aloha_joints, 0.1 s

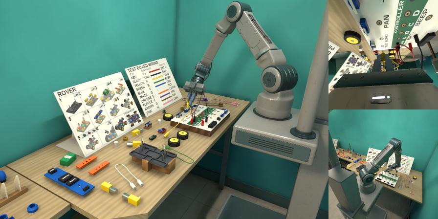R joints 32 44 11 113 42 52 -147, 486 -25 111, -1 69 -72, -100 0 1, 11. Torso joints 536. Base. Camera -73 1168 609, 47 -80 -38, -85 -52 2
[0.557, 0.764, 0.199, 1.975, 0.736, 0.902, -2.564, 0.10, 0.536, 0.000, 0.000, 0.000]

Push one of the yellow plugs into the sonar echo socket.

[0.561, 0.812, 0.200, 1.965, 0.744, 0.871, -2.595, 0.00, 0.535, 0.000, 0.000, 0.000]
